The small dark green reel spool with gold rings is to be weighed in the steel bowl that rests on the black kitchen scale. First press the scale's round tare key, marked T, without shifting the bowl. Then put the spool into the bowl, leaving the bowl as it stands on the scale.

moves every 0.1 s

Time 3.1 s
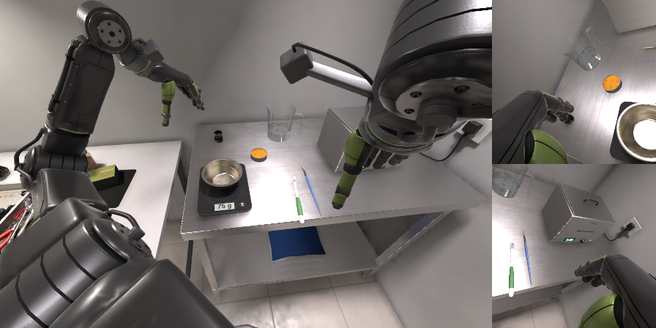C542 R541554303500600499562500579096t515488623i521606624m504606625r487607622l472604602e584493233 L457560368499600500438499421096t515512623i521394624m504394625r487393622l472396602e402566320

R500499499 L500499499
Rt507504501i500503499m500501500
Rt537526501i501509496m500509499r500504499
R501499498t558557487i503525486m500522495r499513495l497504497 L501498498
Rt551582467i505531479m500539482r497528485l494509493
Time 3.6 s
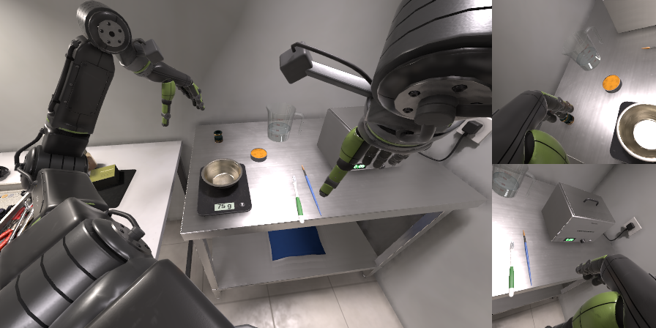C542 R541554303500600499562501579090t550510624i522614621m504616624r487611620l471605602e584493234 L457560368499600500438499421096t515512623i521394624m504394625r487393622l472396602e402566320

Rt512589453i505530475m500536479r495531480l490516486
Rt487564462m501520487l491516485
Rt480534479i501504496m501507493r498509492l494508492
Rt490510494i499498502m500499500r500503497l497503497
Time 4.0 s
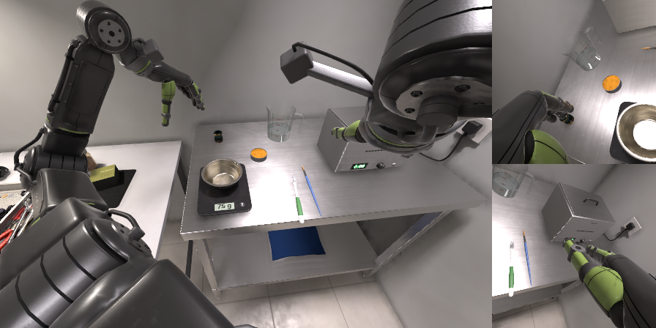C542 R541554303500600499562501579031t563599577i527641600m504650606r483642601l462619591e584493233 L457559367499600500438499421096t515512623i521394624m504394625r487393622l472396602e402566320

Rt495495505i493475519m499475515r500490508l499499500
Rt492479512i490441528m499428516r502450520l502477512
Rt482465512i492420521m501401482r506409500l510437506
Rt471456502i497434507m503422455r507413461l515425477
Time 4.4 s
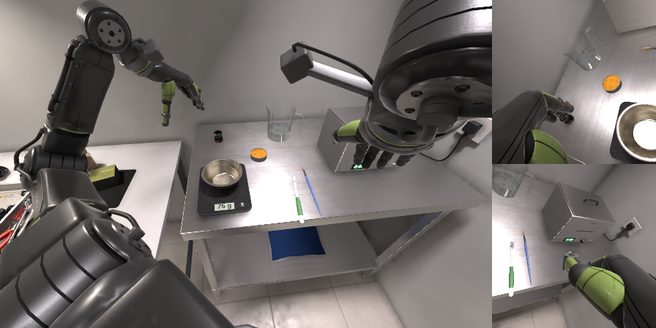C542 R541554303500600499562501579000t551583588i516589628m504579621r485592620l465591605e584493233 L457559367499600500438499421096t515512623i521394624m504394625r487393622l472396602e402566320

Rt473463495i500464498m502464454r505448446l512447456
Rt479475493
Rt489489495i500497499l503498484
Rt495497497i501497499m500500498r500500497l501500495
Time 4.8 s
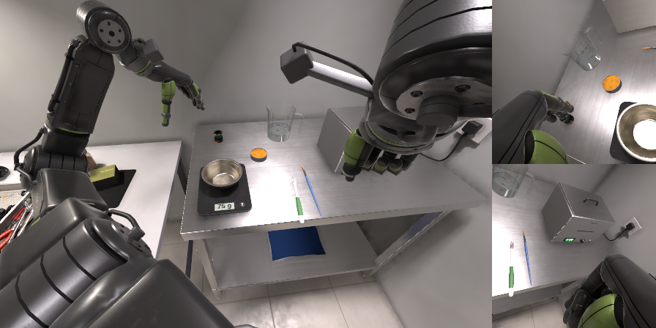C542 R541554303500600499562501579000t523546582i516553626m506543575r490540567l477538562e584493233 L457559367499600500438499421096t515512623i521394624m504394625r487393622l472396602e402566320

R498502501501498500500t498498498i501495499
R493506504501495500500
R487511509502491500500
R480517514503487500500
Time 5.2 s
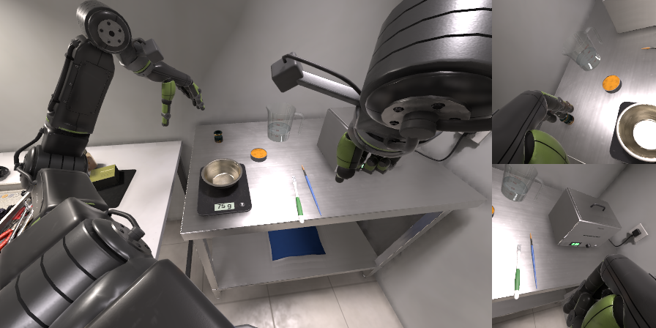C542 R538557306500600501556499583000t521544580i518547624m506544574r490540566l478538560e583495236 L457559367499600500438499421096t515512623i521394624m504394625r487393622l472396602e402566320

R476521517504485499500
R475523519504483499500
R474524520504482500500
R474524520505482500500 L501499499
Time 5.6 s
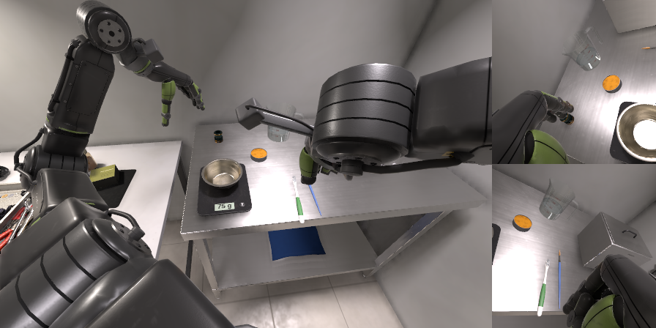C542 R527567314501600506533494594000t521544580i518546624m506544574r490540566l478538560e581501246 L457559367499600500438499421096t515512623i521394624m504394625r487393622l472396602e402566320

R474524519505482500500
R473524519504481500500e499531528
R473524520504482500500e506547533
R475523521505482500500e506555532
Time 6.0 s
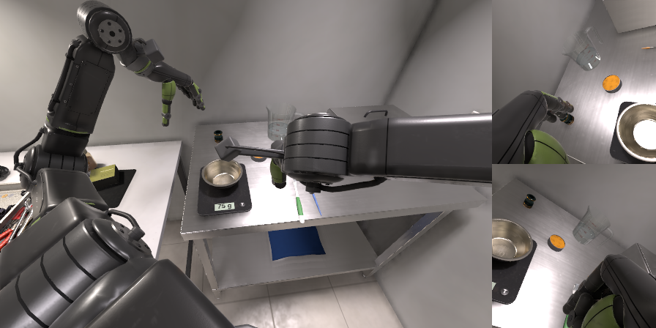C542 R514578324499599511505489599000t521544580i518546624m506544574r490540566l478538560e581514258 L457560368499600500438499421096t515512623i521394624m504394625r487393622l472396602e402566320

R475523521505482500500e503558528
R475524520505482500500e499560524
R476525519505482500500e496557519
R479525517505482500500e495548513
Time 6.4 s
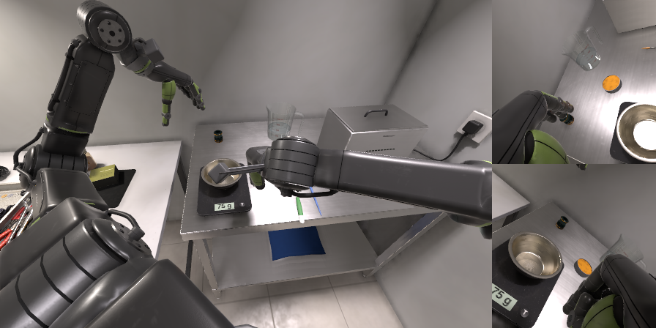C542 R503589333495599516478483596000t521544580i518546624m506544574r490540566l478538560e581539268 L457559367499600500438499421096t515512623i521394624m504394625r487393622l472396602e402566320

R483530514504486500500e492545510
R487536511503492500500e491548507 Le500501500
R491533507502496500500e491543504
R496526502
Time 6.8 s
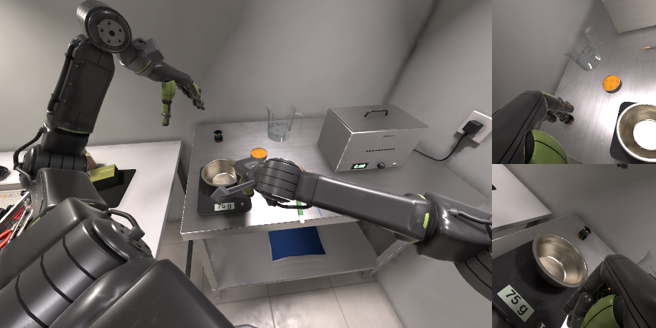C542 R496604338493598519463480591000t521544580i518546624m506544574r490540566l478538560e578558271 L457559367499600500438499421096t515512623i521394624m504394625r487393622l472396602e402566320

R500515500
R501505499
hold
R500499498
hold
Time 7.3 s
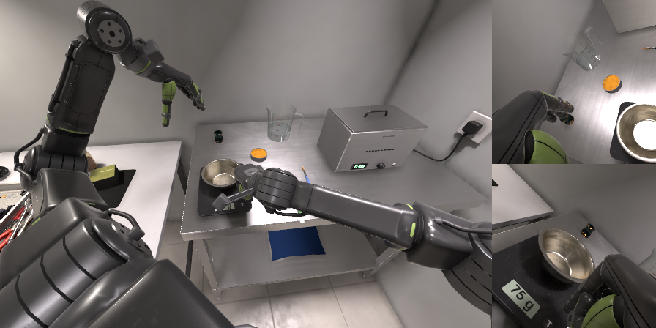C542 R496608339493598520463479591000t521544580i518546624m506544574r490540566l478538560e577561271 L457560367499600500438499421096t515512623i521394624m504394625r487393622l472396602e402566320

hold
hold
R500498497
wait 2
R501499499
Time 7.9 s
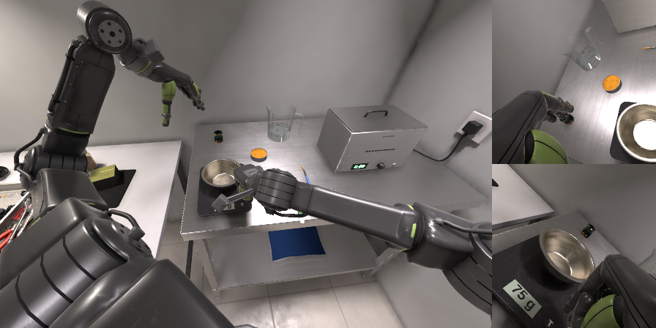C542 R496608338493598520463479591000t521544580i518546624m506544574r490540566l478538560e577561271 L457560367499600500438499421096t515512623i521394624m504394625r487393622l472396602e402566320

R502504499e498508500
R502510499e500515498
R503516499e499522497
R503519499e499523496
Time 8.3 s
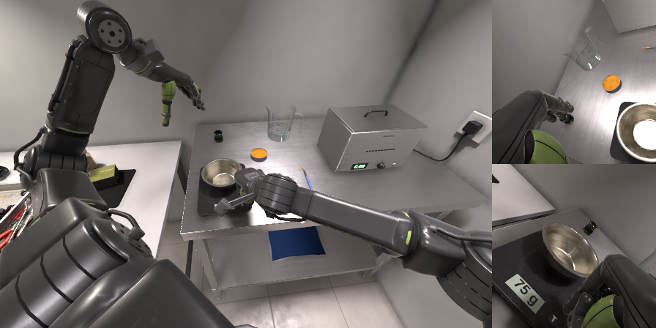C542 R496612338493598520463479591000t521544580i518546624m506544574r490540566l478538560e578567270 L457560367499600500438499421096t515512623i521394624m504394625r487393622l472396602e402566320

R502517498e498518497
R501513498e498515497
R500510499e496514498
R500507499e496512498
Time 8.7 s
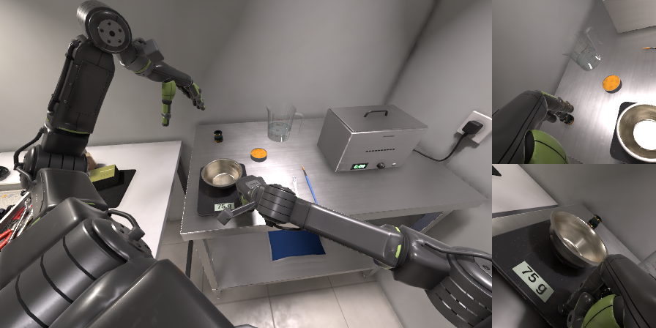C542 R497619338492598520463479591000t521544580i518546624m506544574r490540566l478538560e577574268 L457560367499600500438499421096t515512623i521394624m504394625r487393622l472396602e402566320

R500504499e497508499
R501502498
R501496498499500500500
R501486499i499503501
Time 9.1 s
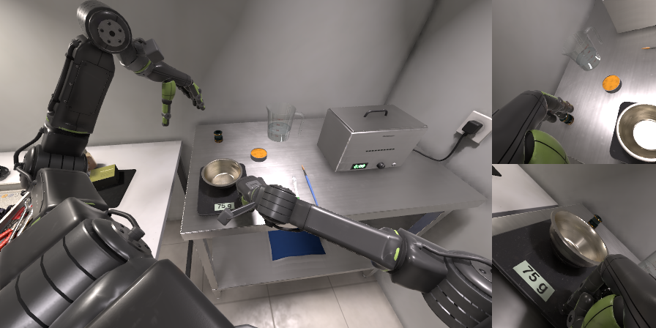C542 R497618338492598520463479591000t521544580i518547624m506544574r490540566l478538560e577575268 L457559368499600500438499421096t515512623i521394624m504394625r487393622l472396602e402566320

R501470498e502477505
R503457495i500502501e505468505
R511453489i500499500e512470500
R520457482i500499500e522468493
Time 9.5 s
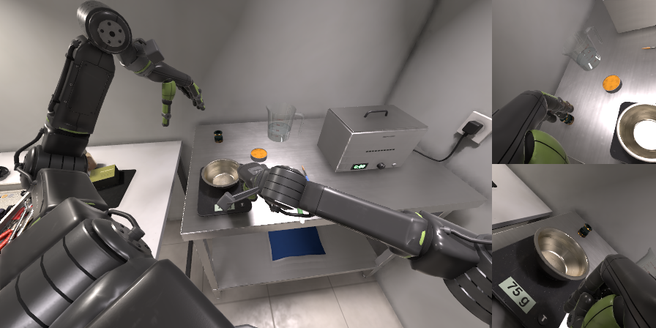C542 R499603336492598519463479591000t521544580i517549625m506544574r490540566l478538560e581564269 L457560367499600500438499421096t515512623i521394624m504394625r487393622l472396602e402566320

R530466475e530466486
R536475471e537474478
R539480468e536486473
R539481468e535489470
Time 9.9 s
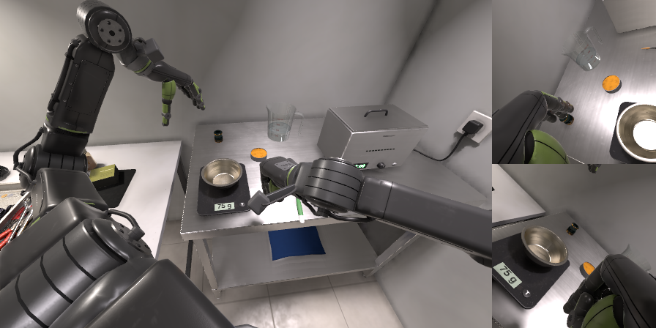C542 R514591325492598520464479591000t521544580i517548624m506544574r490540566l478538560e596554259 L457559367499600500438499421096t515512623i521394624m504394625r487393622l472396602e402566320

R538483469
R534485472
R525488479
R517492486
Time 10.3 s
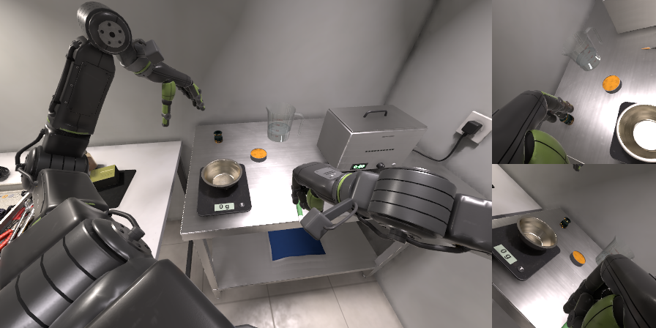C542 R528585314492598520464479591000t521544580i517548624m506544574r490540566l478538560e609550246 L457560368499600500438499421096t515512623i521394624m504394625r487393622l472396602e402567320

R509496492
hold
hold
hold
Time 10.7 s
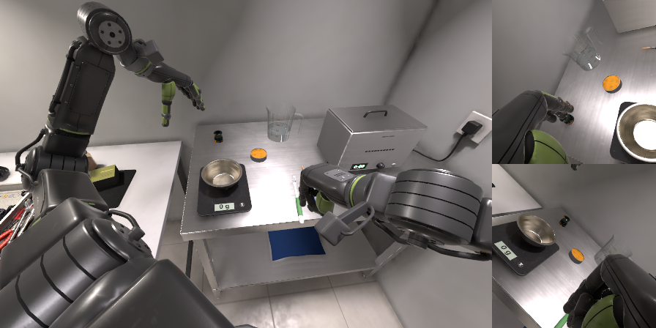C542 R530584312492598519464479591000t521544580i517548624m506544574r490540566l478538560e611550244 L457560368499600500438499421096t515512623i521394624m504394625r487393622l472396602e402567320

hold
Lr500502500
Li501500500m501500500r500520501l501508504
Li502500500m502500500r501552487l503537506
Lr502563458l507561486
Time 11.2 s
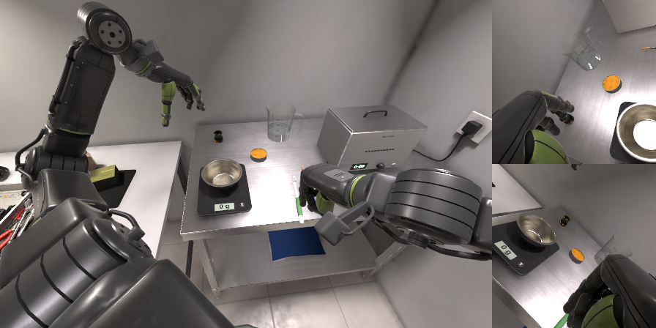C542 R530584312492598519464479591000t521544580i517548624m506544574r490540566l478538560e611550244 L457560368499600500438499421096t515512623i522395624m505394625r488431617l473419609e402566320

Li502500500r502544447l507555457
Lr502516459l505528452
Lr501502485l501504471
Ll499498492
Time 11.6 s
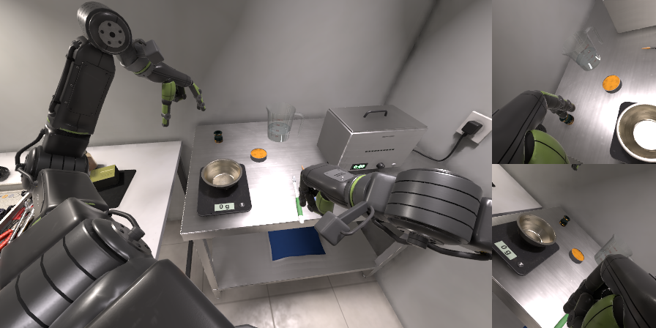C542 R530584312492598519464479591000t521544580i517548624m506544574r490540566l478538560e611550244 L457560368499600500438499421096t515512623i524395624m506394625r490461569l479461561e402566320

L500499499r500500498l500500497
L501502505501499500500r500499497l500500498
L502507512501497500500t500499500i500502501r500499497
L503513522501494499500t500498501i500501501m500502500
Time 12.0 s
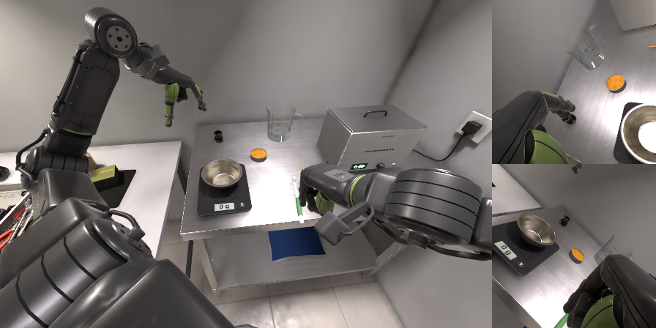C542 R530584312492598519464479591000t521544580i517548624m506544574r490540566l478538560e611550244 L458562372499600501441500419096t515512623i524395625m506394625r490460567l479461559e402567320

L505517531502492499500t500499500i500503501m501500500
L506520537502491499500t500498501m500503500
L506522540503490499500t500497501i500502500m500504500
Re498500501 L506521540503490499500t500492502i500499500m500503500r500500499e493463496
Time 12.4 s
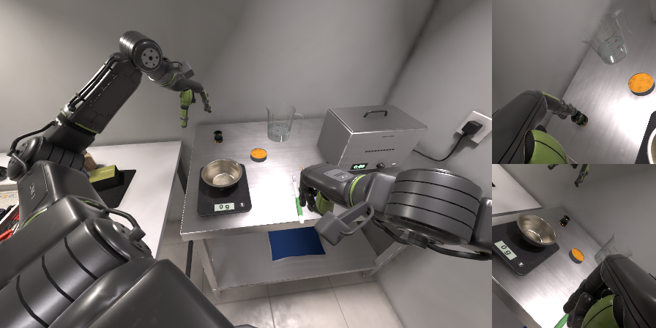C542 R530584312492598519464480591000t521544580i517548624m506544574r490540566l478538560e611550244 L461572389501600503452503412095t515509624i524401626m506398625r490460566l479461559e401562320

L506520539504490499500t500496501i500500499m500504500e494434493
L506519539504490499500t500495501i500497499m500502500e507427498
R500499498501500500500 L509519538504491498500t500500499i500497499m500502500e522446510
L511520540504491498500t500499499i500498498m500503500e530467518
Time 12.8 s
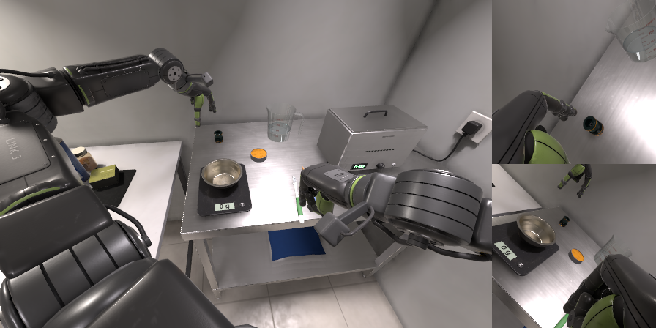C542 R530584312492598520464479591000t521544580i517548624m506544574r490540566l478538560e611550244 L463582406501600506465506406088t515504625i523402627m506400625r490460566l479461559e404534320

L510522542503490498500t500499499m500504500
L509524542503490498500
L509525540504489498500t500498500m500503500
R500498498 L509527536504490498500
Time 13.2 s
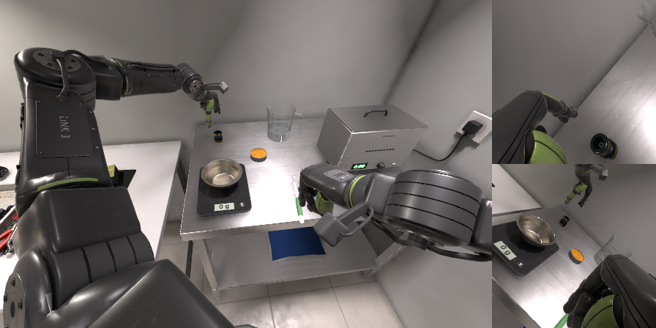C542 R530584312492598519464479591000t521544580i517548624m506544574r490540566l478538560e610550244 L465593424501600510481510402083t515502624i523405627m506404625r490460566l479461559e421527331

L508528530503493498500t500495501i501493498m500502500
L505526520502496498500t500489501i500497499m500505500r500500498l500500499
L503520509t499500500i501497498m501500500r500500501l501500500
L501511502t500503499m500499500r500500501
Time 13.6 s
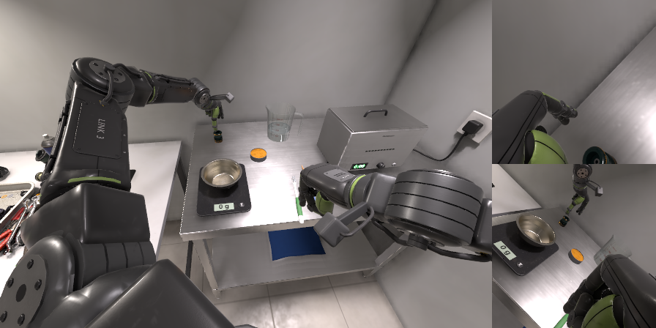C542 R530584312492598519464479591000t521544580i517548624m506544574r490540566l478538560e610549243 L467604432502599511486511402076t515497625i523405627m507407625r490460565l479461559e431532337

L501503499t500506499i501496498l500500501
Li500496498
Li500496498
Li500496498
Lt500495501i500493498m500502500r500500499
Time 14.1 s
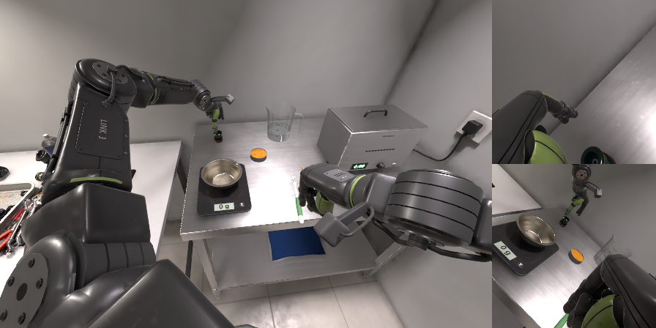C542 R530584312492598520464479591000t521544580i517548624m506544574r490540566l478538560e610550244 L467605432502599512486512402080t515501624i523405627m506405625r490460566l479461560e432533338

L500498498t500489501i500497499m500506500r500500497l500500498
L500497496t500501500i500496498m500499500r499500500l501500500
Lm500498500r500500501
Li501496498l500500501
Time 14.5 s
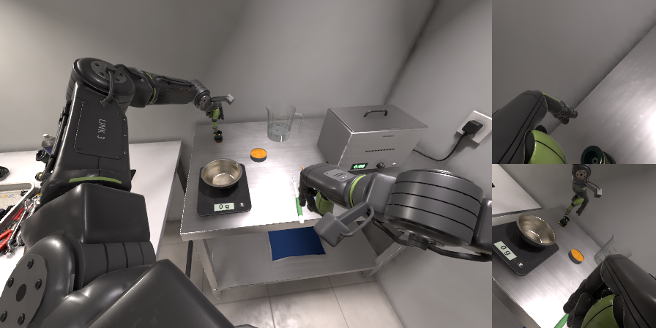C542 R530584312492598520464479591000t521544580i517548624m506544574r490540566l478538560e610550244 L467604432502599512486512402079t515499625i523405627m506406625r490460566l479461560e432533338

Li501496498
Li501496498
L500499498t500497500i500494498m500503500
L498505497t500494500i500493498r500500499
L496512497t500495500i500495498m500505500r499500500
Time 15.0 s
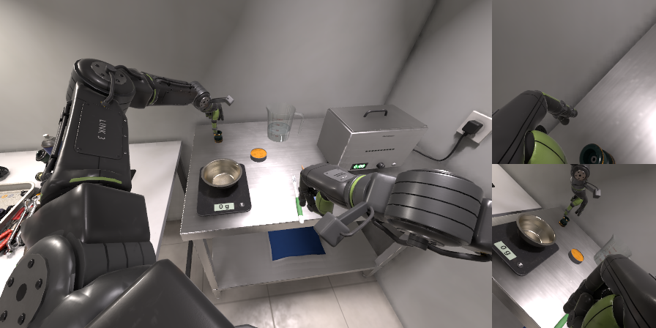C542 R530584312492598520464479591000t521544580i517548624m506544574r490540566l478538560e610550244 L466606432502599512486512402076t515497624i523403627m506408625r490460566l478461560e432533338

L496518497t500496500i500504498m500504500
L497520497t500497500m500505500
L499519498
L500515498t500499500i501502499m500501500r501500500
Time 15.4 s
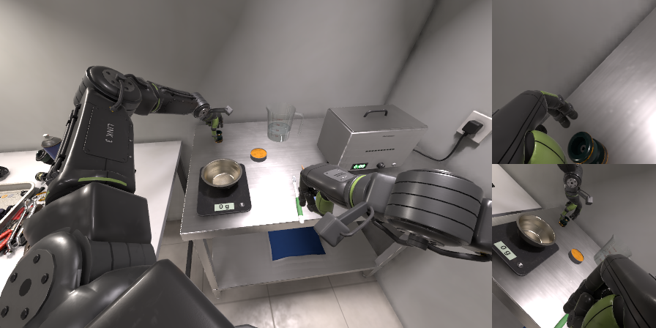C542 R530584312492598520464479591000t521544580i517548624m506544574r490540566l478538560e610550243 L465615431502599512486512402068t515494624i523408625m506413625r489460566l478461560e433536339

L500508498t500493500i500499500m500503500l501500499
Lt500499500i500505500m500501500l501500500
L501498498t500495500i500503500m500503500
Lt500496500i500505500m500505500
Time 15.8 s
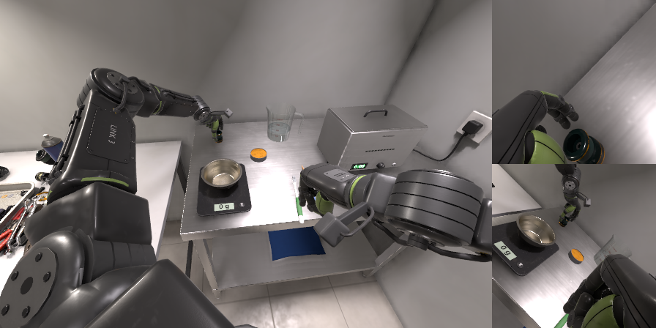C542 R530584312492598520464479591000t521544580i517548624m506544574r490540566l478538560e610550244 L465617431502599512486512402061t515490624i524412625m506415625r490460566l479461560e433537339

Li500505500
Lt500496500i500505500m500505500
Lt500496500i500505500m500505500
Li500505500m500505500
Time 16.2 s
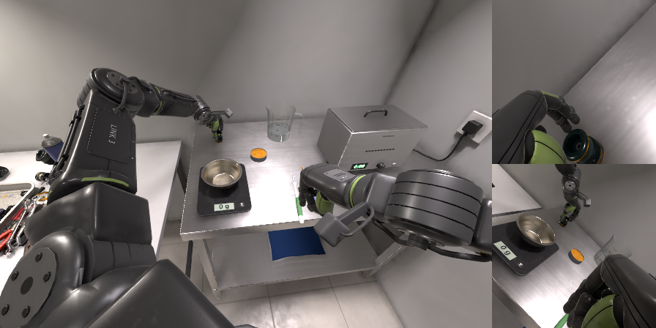C542 R530584312492598520464479591000t521544580i517548624m506544574r490540566l478538560e610550243 L465617431502599512486512402050t515485624i523418625m506422625r490460566l479461560e433537339

Lt500497500i500505500m500505500
Lt500497500i500505500m500505500
Lt500496500i500505500m500505500
Lt500496500i500505500m500505500
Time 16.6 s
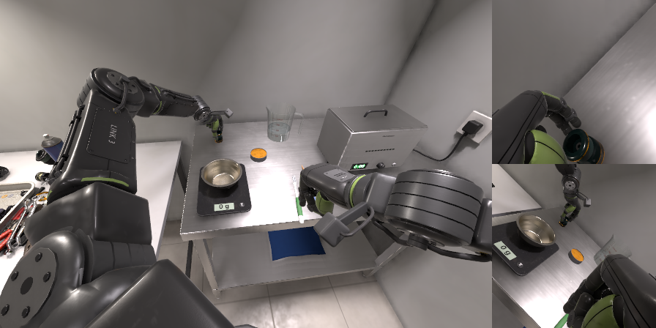C542 R530584312492598520464479591000t521544580i517548624m506544574r490540566l478538560e610550243 L465617431502599512486512402040t515481624i523424625m506428625r490460566l479461560e433537339

Lt500496500i500505500m500505500
Lt500496500i500505500m500505500
Lt500496500i500505500m500505500
Lt500496500i500505500m500505500
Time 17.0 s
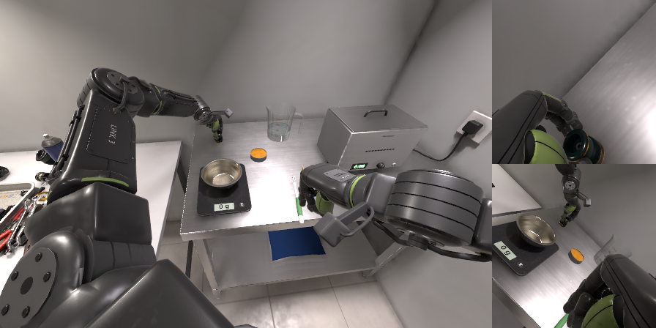C542 R530584312492598520464479591000t521544580i517548624m506544574r490540566l478538560e610550243 L465617431502599512486512402030t515477624i523430625m506434625r490460566l479461560e433537339

Lt500496500i500505500m500505500
L500497498t500501500i500505500m501500500
L500491498i500503500
L500483498t500492498i500502499m500504498l500500499
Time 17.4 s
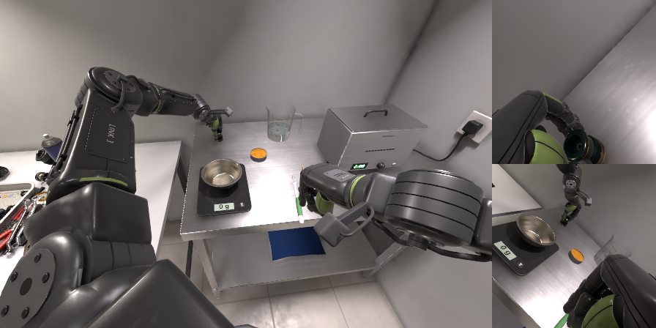C542 R530584312492598519464479591000t521544580i517548624m506544574r490540566l478538560e610550243 L465614431502599512486512402029t515478625i524434626m507435626r490460566l479461560e433537339

L500473498t501484497i500503499m499507498r500500497l500500497
L500467498t501487497i500502499m499506498
L500471498t501488498i499504499m500506498r500500497
L500480498t500489497i499506498r500500497l501499497
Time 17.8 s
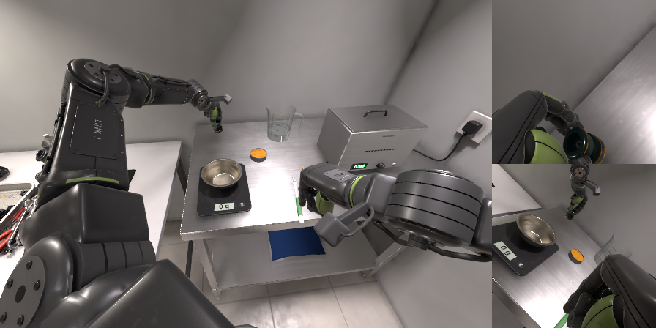C542 R530584312492598520464479591000t521544580i517548624m506544574r490540566l478538560e610550244 L465603431502599512486512402025t516474624i524433625m506436625r491460563l479461557e430533337

L500489498m500507497
Lt500488497r500500497
L501498498r500500497l500500498
R500499498 Lt501487497l500500498
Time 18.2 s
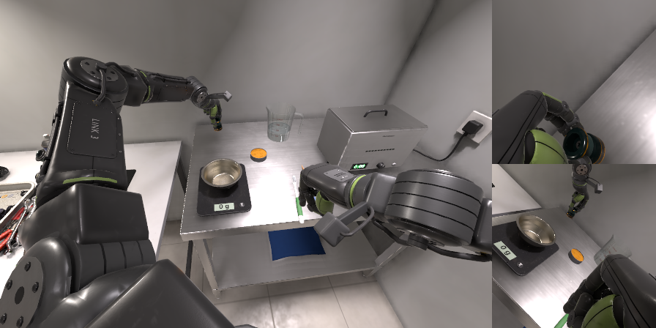C542 R530584312492598519464479591000t521544580i517548624m506544574r490540566l478538560e610550243 L465602431502599512486512402024t515474624i524434625m506436625r491460559l479460554e429532336

Lr499499497l500500498
Lt501486497l500499498
L501497494i499506499m500507498
L502496486r500499499
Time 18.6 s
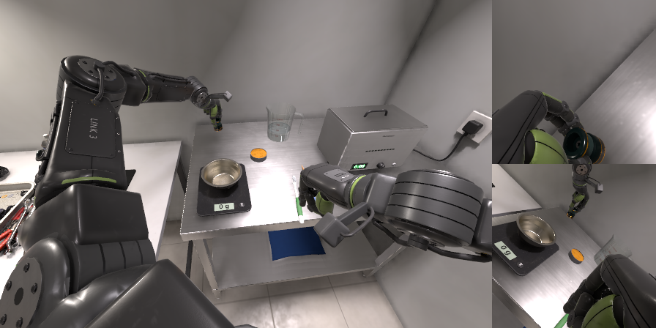C542 R530584312492598519464479591000t521544580i517548624m506544574r490540566l478538560e610550243 L465601430502599512486512402024t516474624i524433625m506436625r490459557l479459552e429531336

L503494474t500486496m500508497r500498499l500499499
L505492462500499501500i499507498
L507491453t501484496i499508498
L508490448
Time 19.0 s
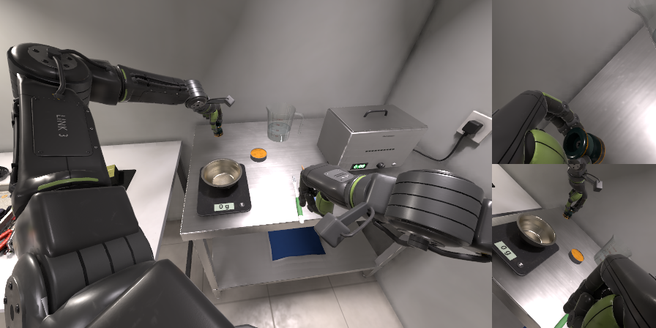C542 R530584312492598520464479591000t521544580i517548624m506544574r490540566l478538560e610550243 L468598413502599513486513402024t515474624i524434625m506436625r490458556l478458551e420526330

L508491446m500509497r500499500e472497479
L508491445
L508491446
L509491445498500501500
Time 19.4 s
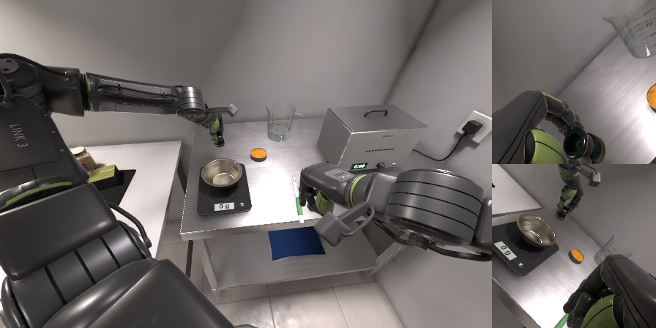C542 R530583312492598520464479591000t521544580i517548624m506544574r490540566l478538560e611550244 L473594390502599513486514402024t515474624i524434625m507436626r490457556l478458551e408526320

L509491445e487494484
L509491446e491489485
L508499450e494493490
L506513457
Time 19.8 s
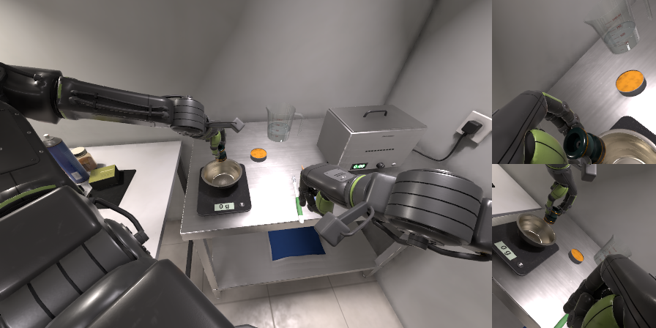C542 R530584312492598520464479591000t521544580i517548624m506544574r490540566l478538560e610550244 L477593368502599513486513402024t515474624i524434625m507436626r490457556l478458551e403524315

L504524470
L502531486
L500530496
L500524499
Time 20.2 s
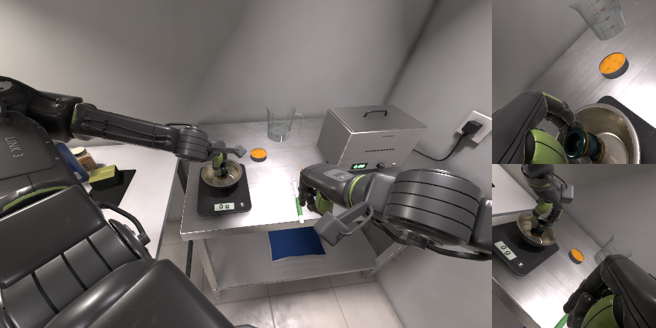C542 R530584312492598519464479591000t521544580i517548624m506544574r490540566l478538560e610550244 L478606363502599512486512402024t515474624i524434625m507436626r490457556l478458551e402533318

L500514499e501512505
L500505498
hold
hold
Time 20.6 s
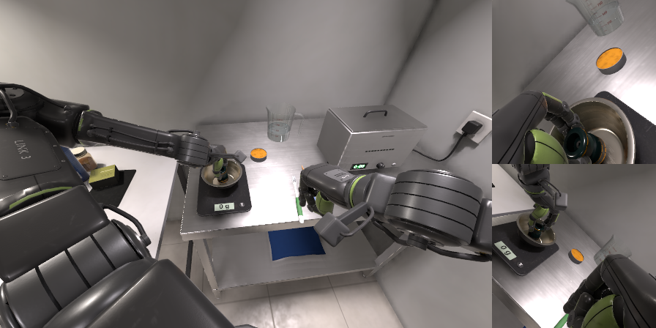C542 R530584312492598520464479591000t521544580i517548624m506544574r490540566l478538560e610550244 L478609363502599512486512402024t515474624i524434625m507436626r490457556l478458551e402536319

hold
L501501499
L502503499
L502505499
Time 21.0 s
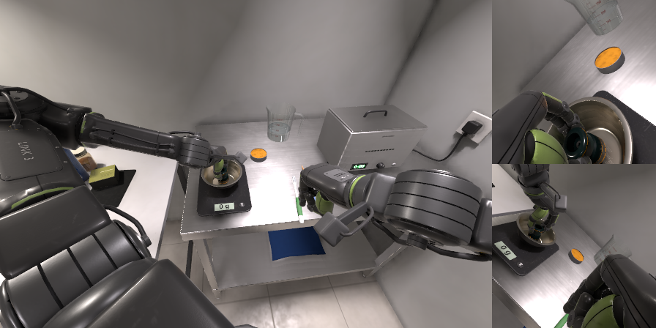C542 R530584312492598520464479591000t521544580i517548624m506544574r490540566l478538560e610550244 L478610363502599512486512402024t515474624i524434625m507436626r490457556l478458551e403537320

L501505499t501488497i499506499m499507497
L501502499t500496499i500502499m500502499
Lt500501500i500499500m500499500
Lt500503500i500497500m501496500
